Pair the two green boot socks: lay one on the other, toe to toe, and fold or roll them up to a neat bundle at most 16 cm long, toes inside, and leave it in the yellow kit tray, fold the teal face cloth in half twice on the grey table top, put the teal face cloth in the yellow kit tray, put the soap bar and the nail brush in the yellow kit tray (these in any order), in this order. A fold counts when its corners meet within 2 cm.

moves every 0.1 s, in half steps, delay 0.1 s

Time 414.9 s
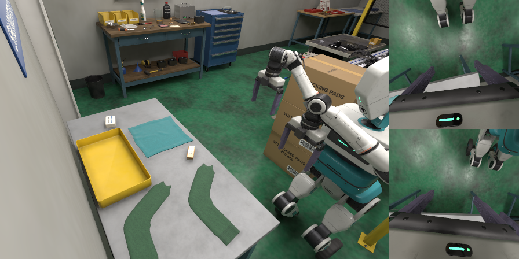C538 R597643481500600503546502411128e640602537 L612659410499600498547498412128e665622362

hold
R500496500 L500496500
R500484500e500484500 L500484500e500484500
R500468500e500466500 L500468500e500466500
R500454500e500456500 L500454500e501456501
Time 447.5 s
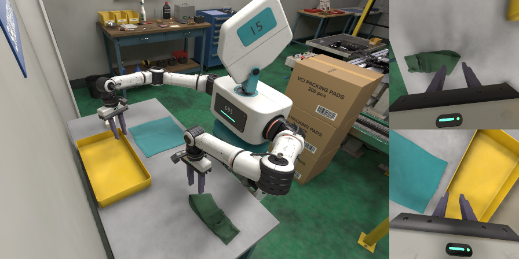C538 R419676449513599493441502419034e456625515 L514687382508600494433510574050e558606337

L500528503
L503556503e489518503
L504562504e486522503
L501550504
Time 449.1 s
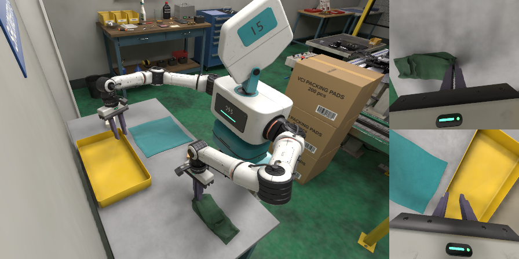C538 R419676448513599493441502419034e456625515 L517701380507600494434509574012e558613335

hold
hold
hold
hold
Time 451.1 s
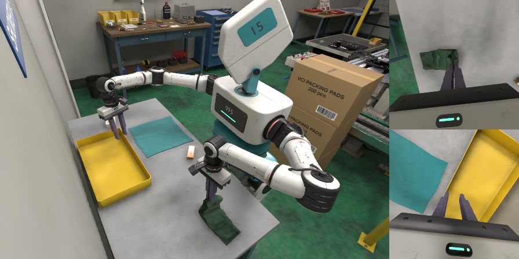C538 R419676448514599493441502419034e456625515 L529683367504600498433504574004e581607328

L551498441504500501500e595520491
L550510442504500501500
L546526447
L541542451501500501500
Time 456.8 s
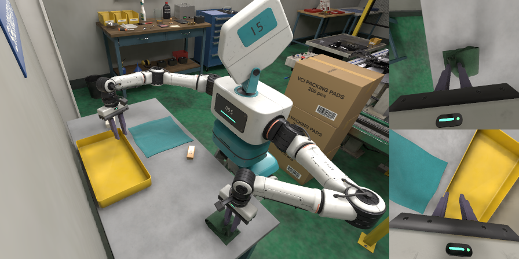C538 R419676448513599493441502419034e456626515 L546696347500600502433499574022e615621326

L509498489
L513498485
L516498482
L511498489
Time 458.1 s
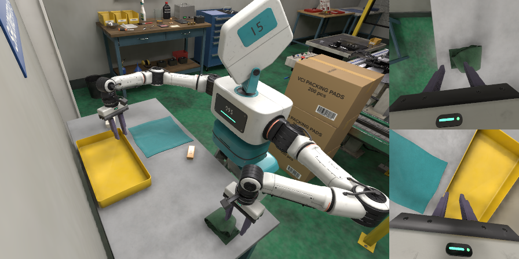C538 R420676448513599493441502419034e456626515 L549686344500600501433499574060e620622328

L456488552490502490500
L446506562489500489500
L444514566489500489500
L447514563489500489500e368464518
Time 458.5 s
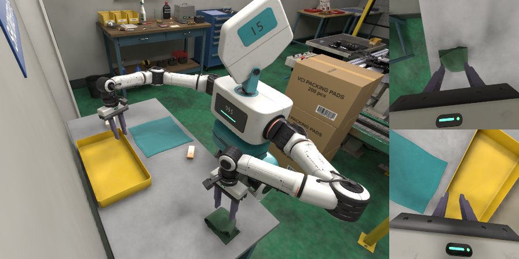C538 R419676448513599493441502419034e456625515 L539684356508599494433510574060e599612325

L469508539
L489502514497500500500
L500500500
hold
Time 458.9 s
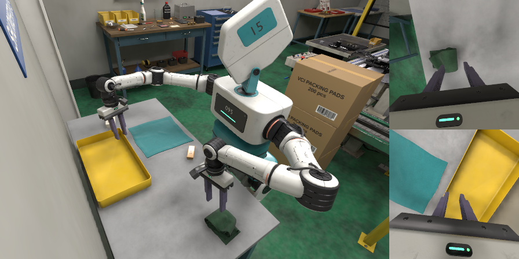C538 R420676448513599493441502419034e456625515 L533685363512599489434516573060e580607328

hold
hold
L501528493
L501558487
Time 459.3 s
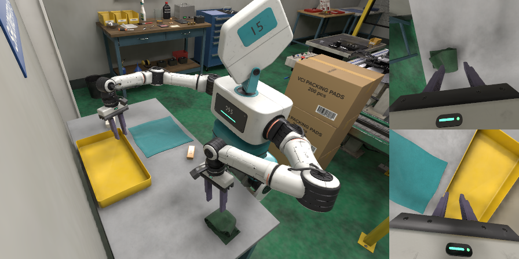C538 R419676448513599493441502419034e456625515 L533685362511599489434516573060e581607328

L503564489
L503556492
L501540493
L500526497
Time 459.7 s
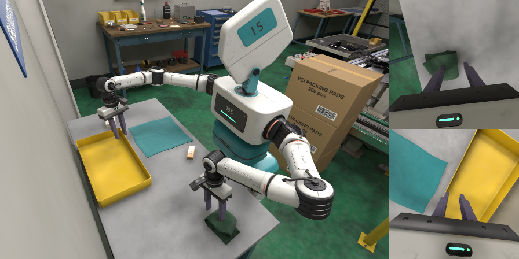C538 R419676448513599493441502419034e456625515 L533699360512599489434516573060e580613327

L501512499
L504504496500500500480
L507500493
L507500490501500501460
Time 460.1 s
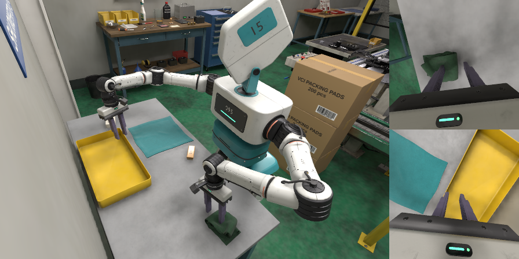C538 R419676449513599493441502419034e456625515 L534700360512599489434516573060e580615326

L507498490
L507496493503500500490
L507498496501502499490
L504500496500500500490
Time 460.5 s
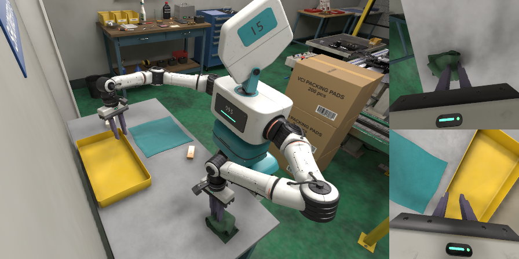C538 R419676448513599493441502419034e456625515 L535699358512599490434515573024e583615326

L503500497500500500490
L503496500500500500491
L503476497500500500494
L503452494500500500494e513474504
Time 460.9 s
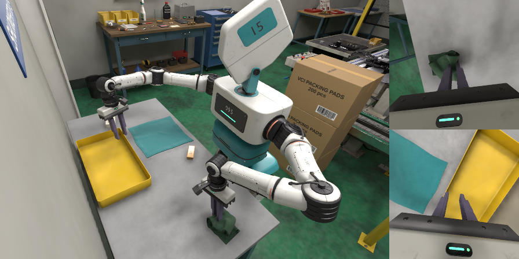C538 R419676448513599493441502419034e456625515 L536698357512599489434516574012e584614326

L493438496501500501494
L480434494504500501495
L459430493507500504495
L442428493507500507500
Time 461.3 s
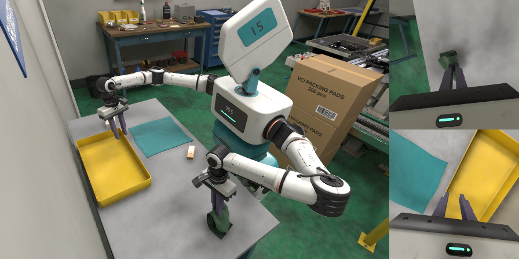C538 R419676448513599493441502419034e456625515 L533685356510599491434513574008e587609326

L434428493508500509500
L431426492511500509500
L431426492511500509500
L435432494510500510500e474474514
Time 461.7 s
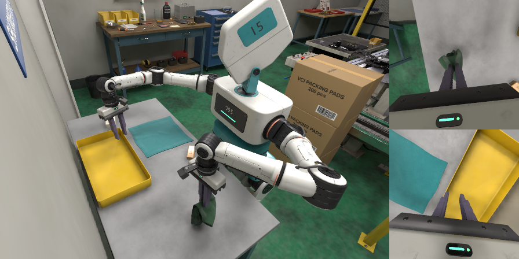C538 R419676448513599493441502419034e456625515 L518669354504600499433503575008e583604328

L460458497
L487486499
hold
hold
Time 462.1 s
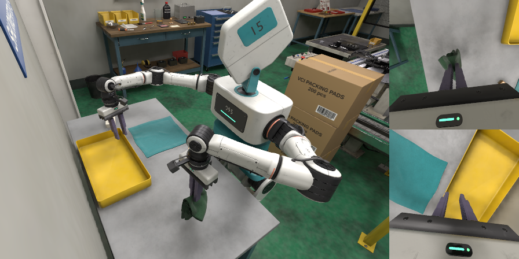C538 R419676448513599493441502419034e456625515 L511661353501600502433499575008e579601330

hold
B500500498
B498500488
B494500472
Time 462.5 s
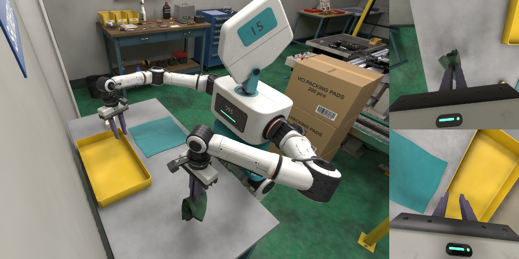C538 R419676449513599493440502420034e456625515 L511661354500600502434499575008e579601330

R499500504 B491500455
L499498504 B489501443
R500500503 B488501437
B488501436
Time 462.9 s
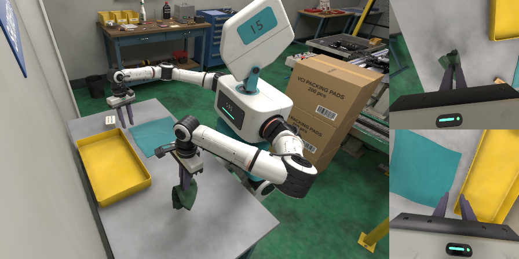C538 R423676474512599491429502429034e467625531 L500661366501600502445499584008e566601333

B489500440
L500500500501502501500 B490500449
B493500463
L500502497 B496501480
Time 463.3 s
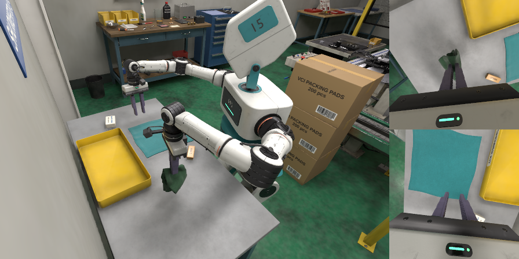C538 R432676502510599489418502442034e486625552 L489661383501600502461499592008e548601339

R499500496 L500502497
L501502496
hold
L500498500500500500500
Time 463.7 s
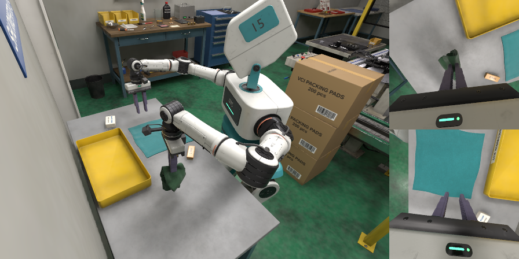C538 R434676505510599489417502444034e490625555 L488662384501600502462498593008e545601339

R500500500
hold
hold
hold
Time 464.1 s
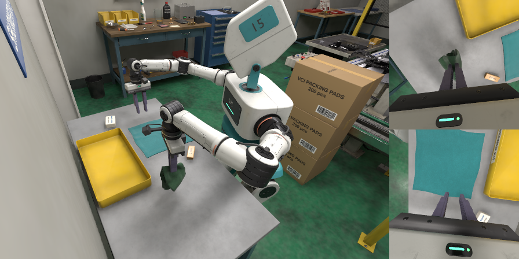C538 R434676505510599489417502444034e490625555 L488661384501600502462498593008e545601340

hold
hold
hold
hold
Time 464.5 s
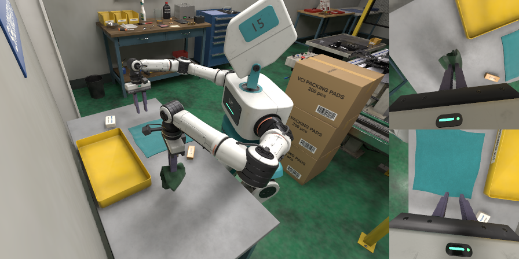C538 R434676505510599489417502444034e490625555 L488661384501600502462498593008e545601340

hold
hold
hold
hold
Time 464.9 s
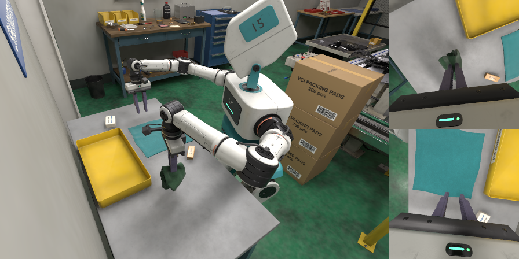C538 R434676505510599489417502444034e490625555 L488661384501600502462498593008e545601340

hold
hold
L456500510496494507500
L414500521489488514500
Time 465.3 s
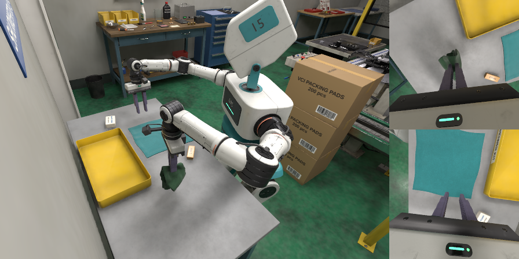C538 R434676505510599489417502444034e490625555 L487661384500600502462498592008e545601340

L397502526486488517500
L398504525486488520500
L399502523487486521500
L399502523489486520500
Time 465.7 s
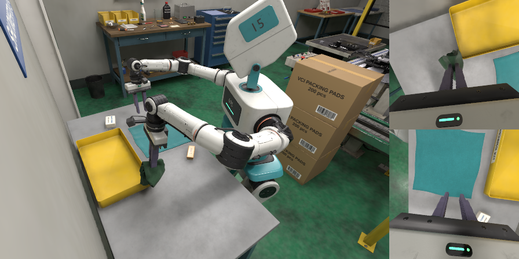C538 R434676505510599489417502444034e490625555 L466662390489599491453502588008e532599351

L409510522487488518500
L424522516489490517500
L446540511493494510500e471514539
L463556508
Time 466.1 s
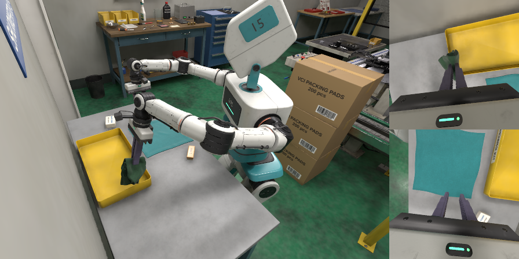C538 R434676505510599489417502444034e490625555 L448665394479596482445504583008e522600365

L474566508
L482566510
L481560518497500500500
L480552525494500497500
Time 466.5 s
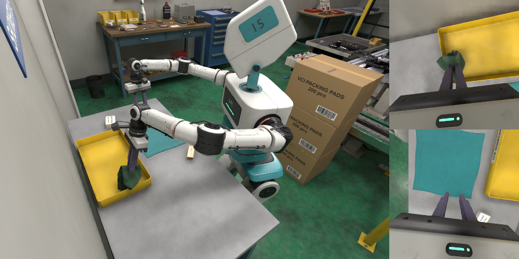C538 R434676505510599489417502444034e490625555 L443679396479596481445504583008e517606369

L479546530493500496500
L480542528493500496500
L483540528
L484540527499500501500
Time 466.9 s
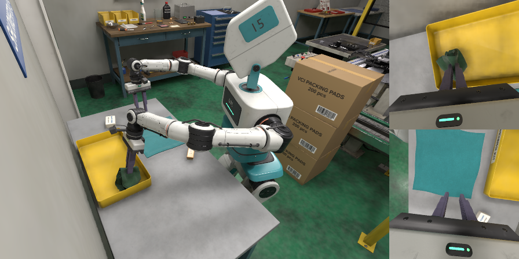C538 R434676505510599489417502444034e490625555 L438689403482596476445510583008e511613380

L483542525
L484538521499500501522
L490522513
hold
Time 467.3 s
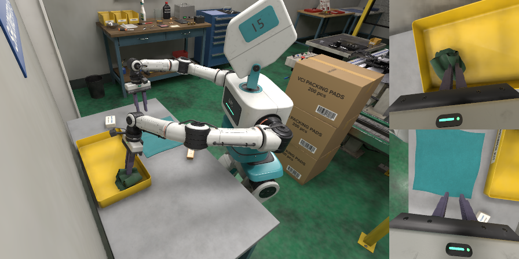C538 R434676505510599489417502444034e490625555 L435697408482595475445511583008e508619388

hold
L499500499500500500540
L494496506
L493492513
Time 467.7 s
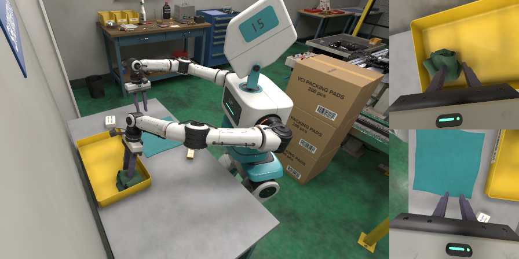C538 R434676505510599489417502444034e490625555 L435697408482595475445511583062e508620390

L489492517
L486496520
L491500514
L497500506
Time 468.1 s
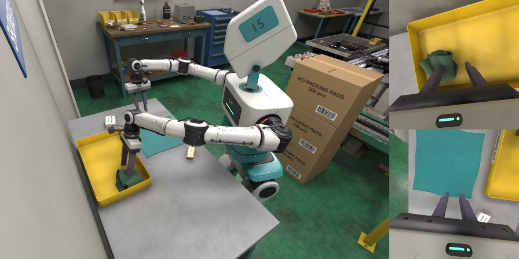C538 R434676505510599489417502444034e490625555 L432696412482595475445511583070e507621395

hold
hold
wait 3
R468518481508502506505 L500454500
R432534463517504511500 L500412500500500500469
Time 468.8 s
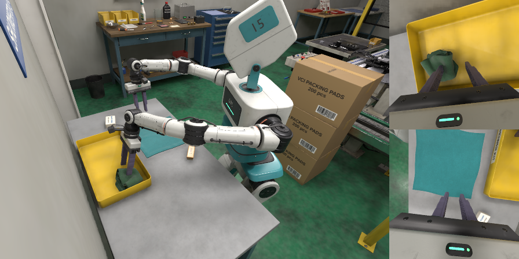C538 R434676505510599489417502444034e490625555 L432696412482595475445511583070e507621396

R421540451521504513500 L501410504501506499500
R427538454520504514500 L506436509503514497500
R455524471513502510500 L508464517501524496500
R483508491 L511490523501532496500
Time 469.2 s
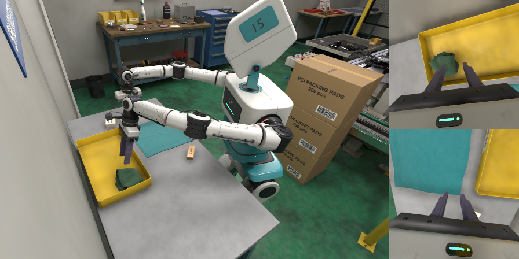C538 R419684496502600502415503447039e483626536 L432679413481596477449510585044e509612394

L513502527501534496500
L514502526503536494500
L513502527503536494500
L513502524503536494500
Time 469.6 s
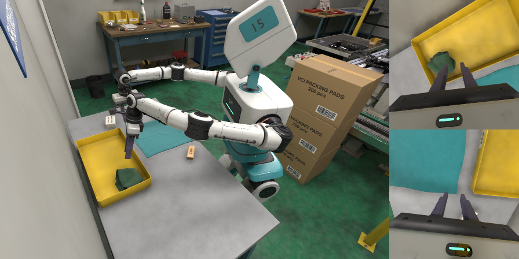C538 R417685495500600504415502447039e483626533 L434678418479596483473511596039e509611390

L514504526503536494500
L514504526503536494500
L514502526503536494500
L515502527503536494500
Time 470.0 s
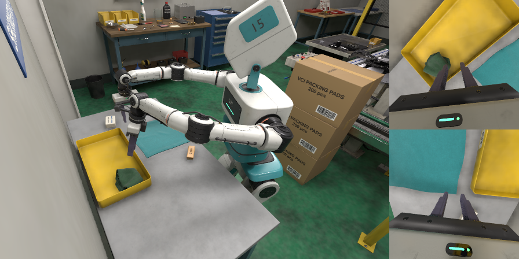C538 R417685495500600504415502447039e483626533 L436678424480597491501509600039e510611387

L517502526501536496500
L515502524501536496500
L514502526503536494500
L514504526503536494500
